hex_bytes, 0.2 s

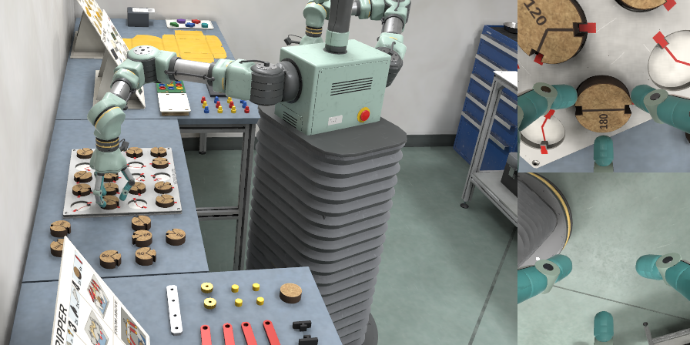R 244 753 2194, 0 100 0, 67 0 74, 59, tips 0 -38 147, 33 19 147, -33 19 146. L -338 893 1470, 0 100 0, 98 0 20, 51, tips 0 34 146, 29 -17 147, -29 -17 147. Base. Camera 932, 4 47 88, 100 -8 0

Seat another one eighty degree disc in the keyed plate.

8008008008008008009528008008008008008008008008006EB8137577FE7FB81C94F80081B7FF8217F08007DF7F0800800800800
